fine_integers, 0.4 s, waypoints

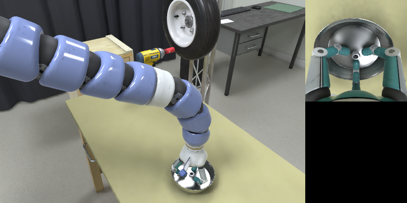R 746 -409 13, 0 0 -100, 0 100 0, 31, tips 0 -24 132, 20 11 132, -20 12 131. Camera 363 -807 716, 41 71 -57, 85 -52 -2
74562,-40889,1273,2,-31404,23,3091,0,-2449,13201,1987,1139,13155,-1973,1176,13146

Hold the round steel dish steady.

74570,-40845,1766,2,-31408,31,3610,0,-2640,13272,2263,1314,13289,-2189,1331,13296
